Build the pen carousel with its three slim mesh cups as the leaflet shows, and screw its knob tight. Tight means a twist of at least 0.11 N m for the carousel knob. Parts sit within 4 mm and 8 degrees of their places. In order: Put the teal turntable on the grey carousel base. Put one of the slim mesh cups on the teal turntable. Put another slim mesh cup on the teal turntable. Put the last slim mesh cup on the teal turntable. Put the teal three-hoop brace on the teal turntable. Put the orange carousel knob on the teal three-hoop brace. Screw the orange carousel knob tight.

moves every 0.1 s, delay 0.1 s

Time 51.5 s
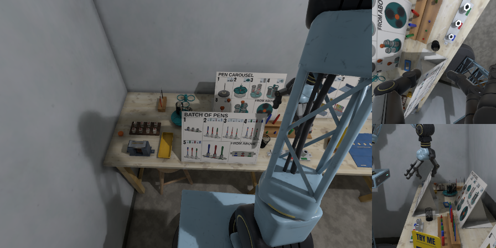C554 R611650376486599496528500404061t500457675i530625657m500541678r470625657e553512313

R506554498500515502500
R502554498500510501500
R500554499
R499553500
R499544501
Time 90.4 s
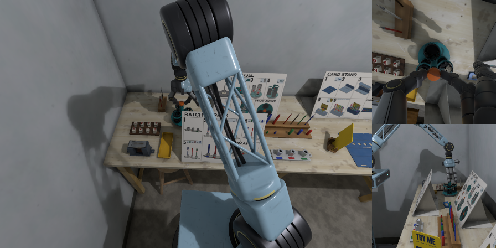C554 R492683425500600500600500498028t500473676i530600675m500524677r470600675e502540335

R501500498500544499500
R501499498500543500500
R501499498500537500500t500505499m500494498
R501499498500522500500t500501500m500499500
R501500499500508500500t500500499m500501500
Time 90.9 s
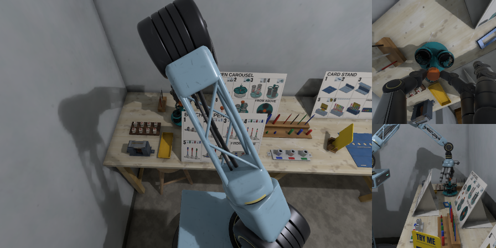C554 R492682424500600500578500438028t500472676i530600675m500523677r470600675e495542333

R501500499t500500499m500501500
Rt500500499m500502500
Rm500502500
Rt500497500m500505500
Rt500495500i500511493m500506500r500511493
R500500500500497500500t500495500i500518488r500518488
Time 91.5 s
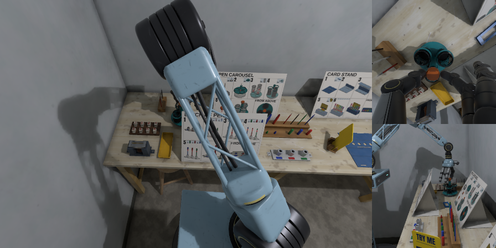C554 R492682424500600500576500436036t500468676i530600675m500527678r470600675e494543332

R500500501500482500500t500498500i500519487m500503500r500519487
R500500502500465500500i500514489m500502500r500514489
R501499502500457500500i500508493r500508493
R501499500500455500500i500505496r500505496
R500499500500455500500r500503497
